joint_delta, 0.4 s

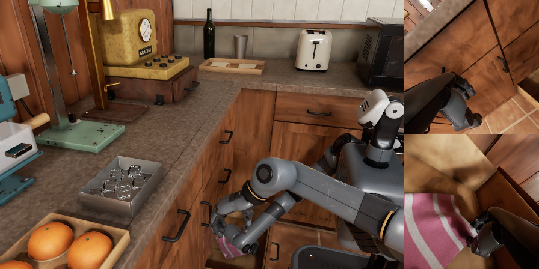R joints 31 12 -62 53 36 -100 168, 431 -178 129, -10 3 -99, -53 -85 3, 1, tips 18 43 119, 25 61 124, 6 60 123, -14 60 121. L joints 54 131 -28 142 112 -61 44, 427 292 726, -8 0 -100, -100 0 8, 42, tips 17 -17 123, 26 -76 125, 6 -76 125, -15 -76 121. Torso joints 201. Camera 328 883 1301, 27 -85 -44, -96 -30 -1

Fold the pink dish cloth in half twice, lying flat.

R502494499489504510495499t500501501i499493499m500496499r500496500 L498497502499498498501499t500500500i500500500m500500500r500500500
